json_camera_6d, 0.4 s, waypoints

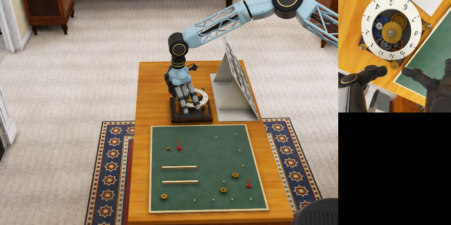R 40 -63 1877, 1 79 61, 50 53 -69, 34, tips 0 -30 158, 30 124 157, 0 27 160, -30 124 158. Camera 1205, -1 -79 -61
{"arm": {"position": [0.040, -0.063, 1.877], "rotation": [0.867, -0.309, 0.390, 0.498, 0.525, -0.690], "gripper": 0.034, "thumb": [0.000, -0.030, 0.158], "index": [0.030, 0.124, 0.157], "middle": [0.000, 0.027, 0.160], "ring": [-0.030, 0.124, 0.158]}}

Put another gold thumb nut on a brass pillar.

{"arm": {"position": [0.028, -0.021, 1.802], "rotation": [0.994, -0.073, 0.079, 0.107, 0.602, -0.791], "gripper": 0.035, "thumb": [0.000, -0.030, 0.158], "index": [0.030, 0.124, 0.157], "middle": [0.000, 0.028, 0.160], "ring": [-0.030, 0.125, 0.156]}}
